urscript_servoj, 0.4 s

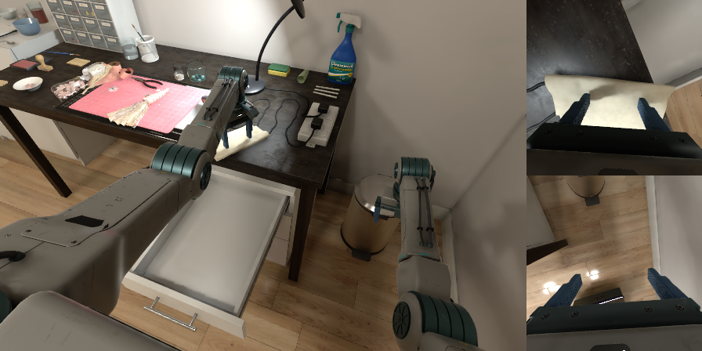R joints 42 -9 53 -16 -96 13, 713 -168 670, -1 -16 -99, -14 -98 16, 110. L joints 61 11 32 5 -94 -132, 791 375 772, 0 0 -100, -84 54 0, 79. Torso joints 660. Head 21 46. Camera 131 30 1371, 64 25 -72, 36 -93 0
servoj([0.7247, -0.1621, 0.9180, -0.2795, -1.6696, 0.2250]) # right
rq_move(0) # right
servoj([1.0625, 0.1855, 0.5651, 0.0890, -1.6345, -2.3013]) # left
rq_move(71) # left
set_torso([0.660])
set_head([0.3667, 0.8039])

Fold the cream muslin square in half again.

servoj([1.0854, 0.1960, 0.5761, 0.1119, -1.6738, -2.1768]) # left
rq_move(108) # left
